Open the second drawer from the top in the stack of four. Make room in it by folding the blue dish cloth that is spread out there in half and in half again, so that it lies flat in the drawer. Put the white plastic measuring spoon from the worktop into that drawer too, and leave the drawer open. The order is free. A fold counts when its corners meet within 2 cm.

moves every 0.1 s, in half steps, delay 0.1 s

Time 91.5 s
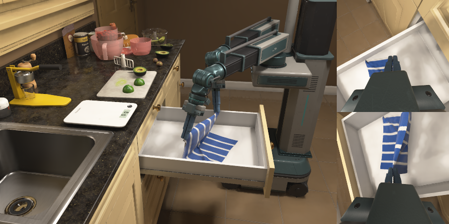C529 R553667550504590457419528551002e565610598 L512667498469590470419492559002e548610535

R482488511493498504500 L491488504494496507500
R470484518489498509500 L486484506490494505500
R463482520487498515500 L481482507486494504500
R460480522487498517500 L479480508483492501500
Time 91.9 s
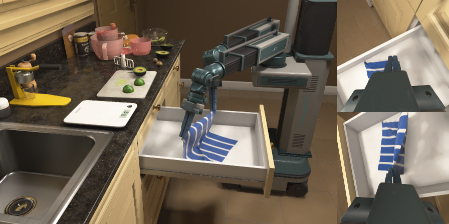C529 R548665552501587451417528549002e563610602 L510665499467587464418492556002e548610538

R460480522488500519500 L479478508481492501500
R468484518491500516500 L483482508485492500500
R480488513494500513500 L488486505490494499500
R490492507
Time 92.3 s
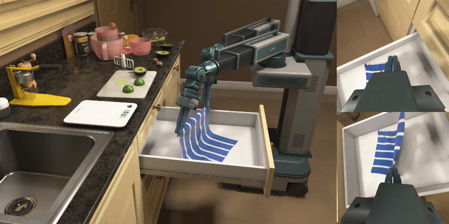C529 R541662556491583445414521546002e563610610 L506662500470583453415499552002e543610546

L499494502
hold
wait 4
R502502501 L502500501
R502514501e501516498 L502512501e498516499
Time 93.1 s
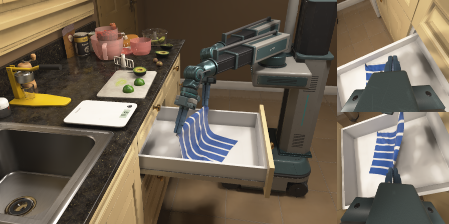C529 R540662556489582444413520546002e563610611 L505662500470582451414500552002e542610547

R502530501e501532498 L502530501e498532499
R501546502e499542496 L501544502e497542497
R501556502e498546491 L499554502e493546494
R500554500e498546491 L500554500e493546494
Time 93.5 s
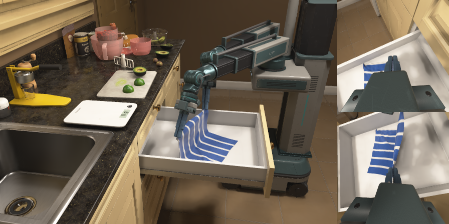C529 R540668556489582444413520546002e563616611 L505668500470582451414500552002e542616547

R500552500498500501500e500544494 L502550501e497544495
R501550502e499544496 L501550502e499544498
R501548502e500544500 L501546502e500544500
R501538502e501546504 L502538501e503546505
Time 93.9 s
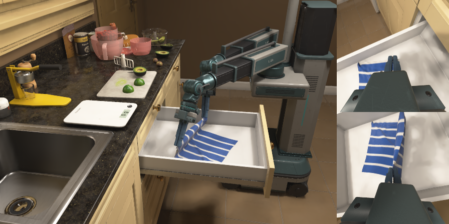C529 R540679556489583446413519546002e562626610 L505679500471583453414500552002e542626546

R502522501e501530504 L502520501e503530505
hold
hold
hold
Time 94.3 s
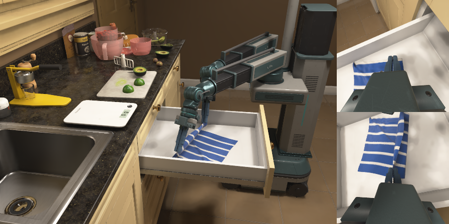C529 R540685556489582444413520546002e563633611 L505685500470582451414500552002e542633547

hold
R514498494500498494500 L514498494
R527498485499496487500 L529498486502500499500
R543498475500494479500 L544500477
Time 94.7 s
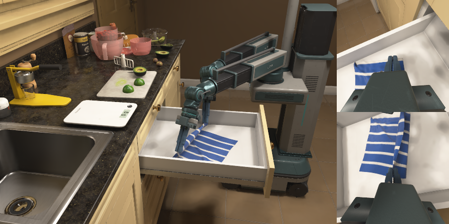C529 R542685555492583444414522545002e563633610 L507685499470582451414500552002e543633547

R552498471501492475500 L554500472504500499500
R557500469503492476500 L559502469504500499500
R559500467507492477500 L559500469503500497500
R560500465509492476500 L561500470503500497500
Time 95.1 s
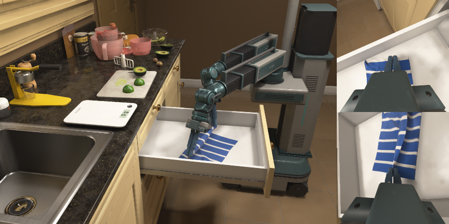C529 R553685549509583446416536541002e562633605 L518686493471584454415499552002e552633541

R555500468511492476500 L558500471503500497500
R545500475509494482500 L547500476503500497500
R530498484508496488500 L530498484
R517496492 L517496492
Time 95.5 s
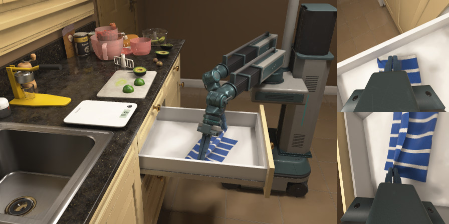C529 R563686543524585453420545540002e562633594 L529687487472585456415499552002e560633535

hold
L502496501
hold
hold
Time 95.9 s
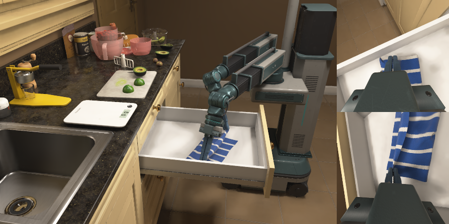C529 R564686542526585454421546540002e563633592 L530687486473586456415500552002e562633534

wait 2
R499498502 L499498502
R501508502e498512499 L499508502e499512498
R502524501e500528500 L502524501e501528498
R502534501e499538498 L502532501e501538498
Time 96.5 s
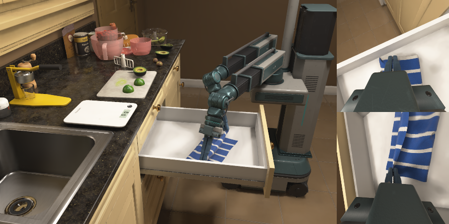C529 R564688542526585454421546540002e563634592 L530688487473586456415500552002e562634534

R500528500e499532498 L502528501e501532498
R501512502e498516499 L501512502e499516498
hold
hold
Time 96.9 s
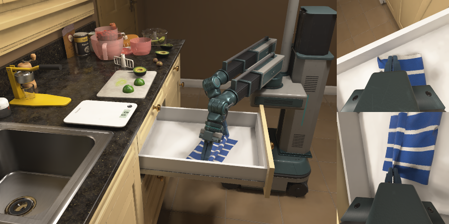C529 R564693542526585454421546540002e563640592 L530694487473586456415500552002e562640534

R500496500
L500496500
hold
hold
hold
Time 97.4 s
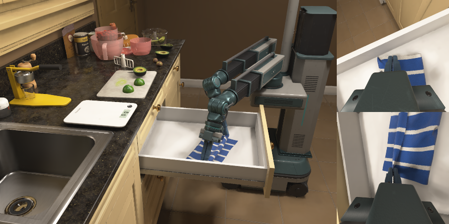C529 R564693542525585454421546541002e563640592 L530694486473586456415500552002e562640534

R509500496504500501500 L507504496505500497500
R519506491507500504500 L515510490512500493500
R525508486509500505500 L518514487515500492500
R522506490509500505518 L518510489513500491518
R514502494 L512504493
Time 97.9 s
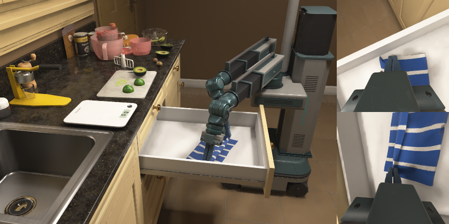C529 R567695540524587457420542542002e566640589 L532696485476589462415499552002e562640528

L505498497502500499500
L502496501
hold
hold
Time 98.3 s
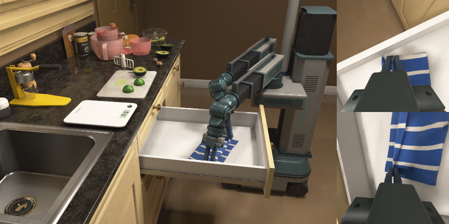C529 R569696539523589459419540543011e568640587 L534697484478591465415499552020e561640526

hold
hold
R502496501
R507498498501500502500 L504494499
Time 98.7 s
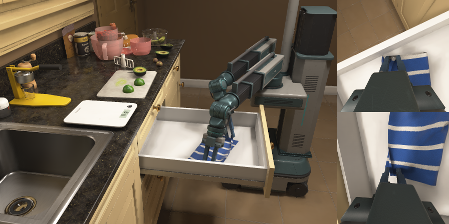C529 R569695539523588459419541543020e568640587 L534697484478591465415499552020e562640526

R510498495 L509490496495500503500
R509482496489500495500 L510474495482500511500
R503460503473500486500 L506458500472498519500
R497442524458502486500 L504452509469492520500
